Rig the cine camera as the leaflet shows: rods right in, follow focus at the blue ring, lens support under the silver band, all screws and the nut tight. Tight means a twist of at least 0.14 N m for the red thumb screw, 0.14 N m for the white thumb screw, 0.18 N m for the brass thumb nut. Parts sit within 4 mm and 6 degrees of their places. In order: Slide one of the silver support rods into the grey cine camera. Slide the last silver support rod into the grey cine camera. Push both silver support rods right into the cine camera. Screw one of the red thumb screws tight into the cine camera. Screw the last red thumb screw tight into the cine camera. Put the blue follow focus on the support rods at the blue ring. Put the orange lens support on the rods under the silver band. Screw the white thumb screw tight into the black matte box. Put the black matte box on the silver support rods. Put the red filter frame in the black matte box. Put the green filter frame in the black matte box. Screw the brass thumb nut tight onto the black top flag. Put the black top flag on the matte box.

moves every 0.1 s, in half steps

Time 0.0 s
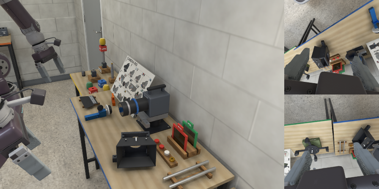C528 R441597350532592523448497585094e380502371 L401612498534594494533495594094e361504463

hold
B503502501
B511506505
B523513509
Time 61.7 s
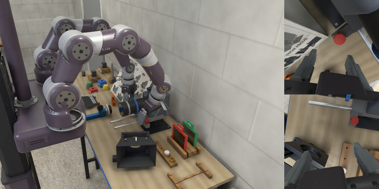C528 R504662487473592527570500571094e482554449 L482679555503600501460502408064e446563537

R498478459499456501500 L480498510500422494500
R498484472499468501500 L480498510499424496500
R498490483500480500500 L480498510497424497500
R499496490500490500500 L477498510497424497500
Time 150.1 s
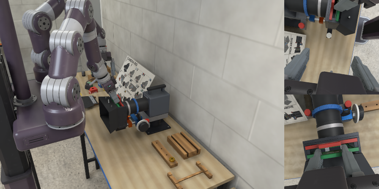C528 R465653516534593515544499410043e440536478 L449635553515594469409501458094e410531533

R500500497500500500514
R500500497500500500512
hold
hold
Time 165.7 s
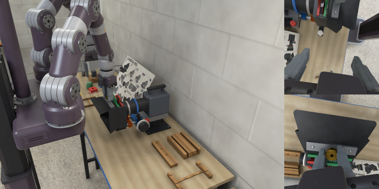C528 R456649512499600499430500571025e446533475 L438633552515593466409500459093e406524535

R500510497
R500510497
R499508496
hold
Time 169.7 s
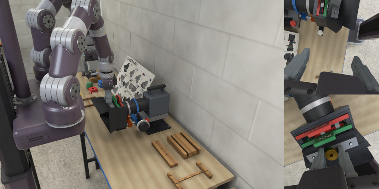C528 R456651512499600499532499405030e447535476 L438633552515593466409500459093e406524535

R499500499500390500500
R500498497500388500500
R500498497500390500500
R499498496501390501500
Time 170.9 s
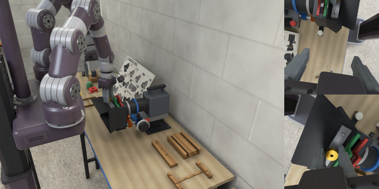C528 R456651512498600498542502591030e447535476 L438633552515593466409500459093e406524535

R499498496503388500500
R499498496500390500500
R500498497500406500487
R499498499500482500500
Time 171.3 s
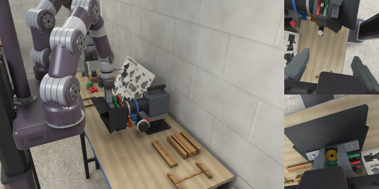C528 R456651512499600498463501593025e446535476 L438633552515593466409500459093e406524535

R499498499501564499500
R500498497501604499500
R500498497500610500500
R500498497500610500500
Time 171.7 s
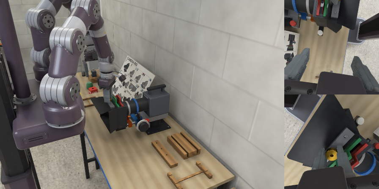C528 R456651512499600499536501593025e447535475 L438633552515593466409500459093e406524535

R499498496499610499500
R499498496499612499500
R499498496497612500500
R499498496499610501500
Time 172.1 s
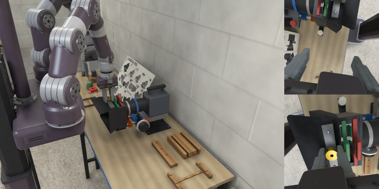C528 R456651512499600499593501537025e446535475 L438633552515593466409500459093e406524535

R499498496500610500500
R499498496500612500500
R497498497499612501500
R497498497499610501500
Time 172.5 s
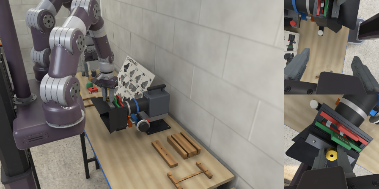C528 R456651512499600499594501465025e446535475 L438633552515593466409500459093e406524535

R497498497499610499500
R500498497499610499500
R500498497500612500500
R500498497500612500500
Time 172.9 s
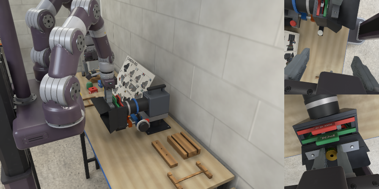C528 R456651512498600499528500404025e447535475 L438633552515593466409500459093e406524535

R499498496499610499500
R499498496499610499500
R499498496499610499500
R499498496499610499500
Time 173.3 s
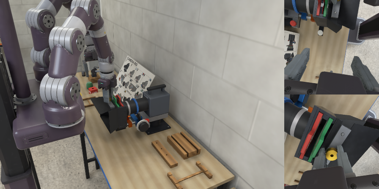C528 R456651512499600499448499414025e446535475 L438633552515593466409500459093e406524535

R497498497497612500500
R497498497499612501500
R499498496500604500500
R499498496500564500500
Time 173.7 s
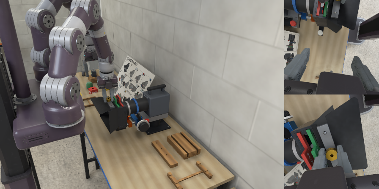C528 R456651512499600499403499475025e446535475 L438633552515593466409500459093e406524535

hold
R500498497499504501500
hold
R499498499500500500500
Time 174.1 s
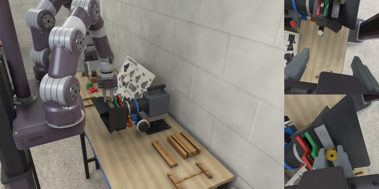C528 R456651512499600499402499479025e446535475 L438633552515593466409500459093e406524535

hold
hold
R500498497500454500514
R500498497500408500505
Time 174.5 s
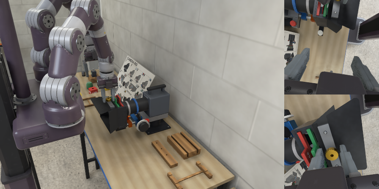C528 R456651512499600499410499457039e446535475 L438633552515593466409500459093e406524535

R497498497501390501500
R497498497501390501500
R500498497500390500500
R500498497500388500500
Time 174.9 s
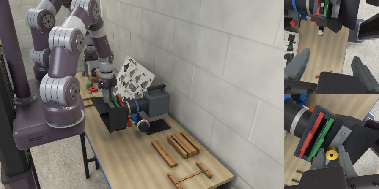C528 R456651512499600499471499404030e446535475 L438633552515593466409500459093e406524535

R500498497499388501500
R500498497501390501500
R500500497501390501500
R499500496500390500500
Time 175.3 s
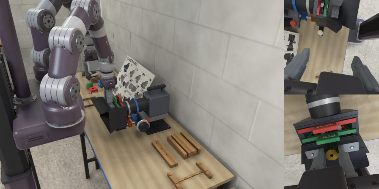C528 R456651512499600499551500414030e446535475 L438633552515593466409500459093e406524535

R497498497500388500500
R499498499500388500500
R500498497500390500500
R499498496500390500500
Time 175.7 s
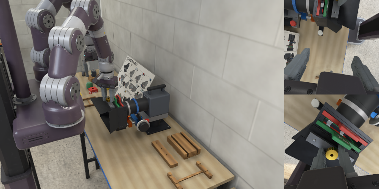C528 R456651512499600499598501480030e446536475 L438633552515593466409500459093e406524535

R500498497501390501500
R499500499501390501500
R499500499500388500500
R500498497500388500500
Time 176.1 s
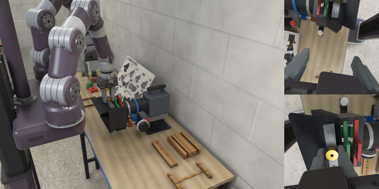C528 R456651512499600499587502550030e446536475 L438633552515593466409500459093e406524535

R500498497500390500500
R499498496500390500500
R497498497501390501500
R499498499501390501500
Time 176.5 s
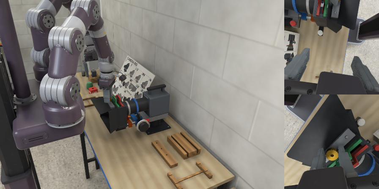C528 R456651512498600499512502599030e446536475 L438633552515593466409500459093e406524535

R500498497501388499500
R499498496500404500487
R499498496500482500500
R500498497500564500500
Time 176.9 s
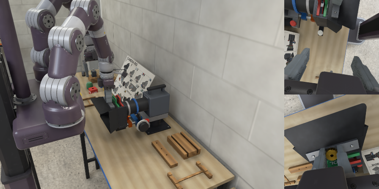C528 R456651512499600498475501597025e446536475 L438633552515593466409500459093e406524535

R500498497500604500500
R500498497500612500500
R500498497499612499490
R500498497499610499500
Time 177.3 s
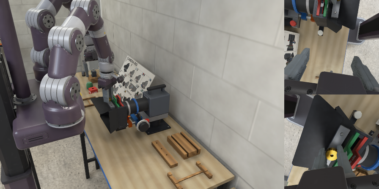C528 R456651512499600499554501584024e446536474 L438633552515593466409500459093e406524535

R499498496499610499500
R499498496499612499500
R499498496500610500500
R499498496500610500500
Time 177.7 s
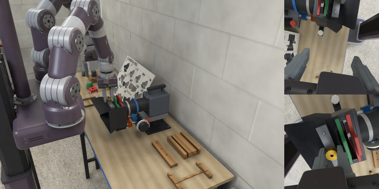C528 R456651512499600499599501517024e446536474 L438633552515593466409500459093e406524535

R499498496499612501500
R497498497499612501500
R497498497500610500500
R499498496499610499500
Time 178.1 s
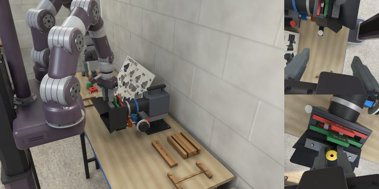C528 R456651512499600499585500447024e446536474 L438633552515593466409500459093e406524535

R499498496499610499500
R500498497500612500500
R500498497500612500500
R500498497499610499500
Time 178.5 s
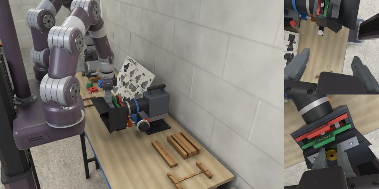C528 R456651512499600499507499400024e446536474 L438633552515593466409500459093e406524535

R497498497499610499500
R497498497497610500500
R497498497499610501500
R499498496500612500500
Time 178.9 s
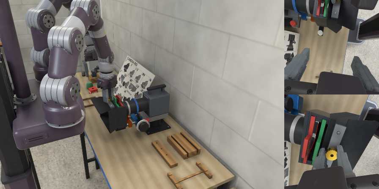C528 R456651512499600499432499427024e446536474 L438633552515593466409500459093e406524535

R499498496499612499500
R500498497497596500515
R500498497499518501505
R500498497501436501500
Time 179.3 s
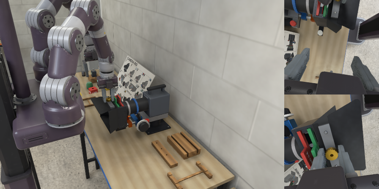C528 R456651512499600499410498456029e446536474 L438633552515593466409500459093e406524535

R499498499501396501500
R497498497500388500500
R499498496500388500500
R500498497500390500500e503496506 Le499500499
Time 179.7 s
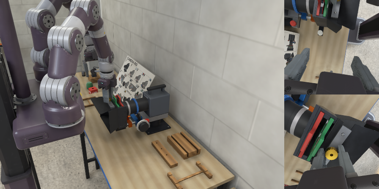C528 R456651512499600499461498408029e446536474 L438633552515593466409500459093e406524535

R500500497501390501500
R499500499501388501500
R499500496500388500500
R500498497500390500500
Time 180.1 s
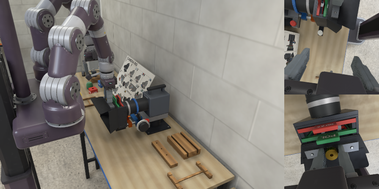C528 R456651512499600499542499409029e446536475 L438633552515593466409500459093e406524535

R499498499500390500500
R499498499501390501500
R499498496501390501500
R499498496500390500500
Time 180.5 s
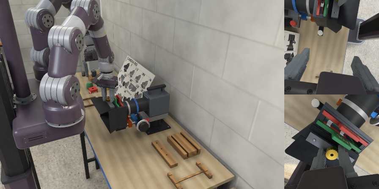C528 R456651512499600499598501479029e446535475 L438633552515593466409500459093e406524535

R500498497500388500500
R500498497500388500500
R500500497500390500500
R499498499501390501500
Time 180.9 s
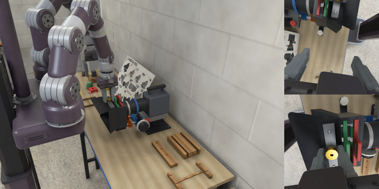C528 R456651512499600498581502558029e446536475 L438633552515593466409500459093e406524535

R499498499501390501500
R500498497500390500500
R499498496501388499500
R497498497501388501500
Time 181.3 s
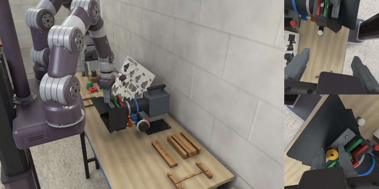C528 R456651512499600499511502599029e446536475 L438633552515593466409500459093e406524535

R499498499501390501500
R500498497501398501500
R500498497501436499500
R500498497501476499500
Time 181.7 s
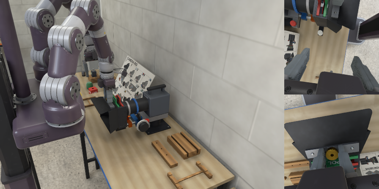C528 R456651512499600499455501589029e446536475 L438633552515593466409500459093e406524535

hold
hold
R499500499500544500482
R499500499500586500500
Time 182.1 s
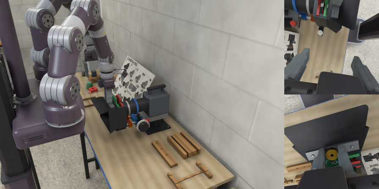C528 R456651512499600499473501596025e446536475 L438633552515593467409500459093e406524535

R500498497500602500500
R500498497500604500500
R499498496499602499500
R499498496499602499500
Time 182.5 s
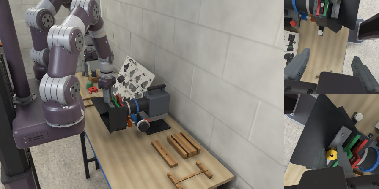C528 R456651512499600499539501592024e446536474 L438633552515593466409500459093e406524535

R499498496497602500500
R499498496499604501500
R499498496499604501500
R499498496499602501500
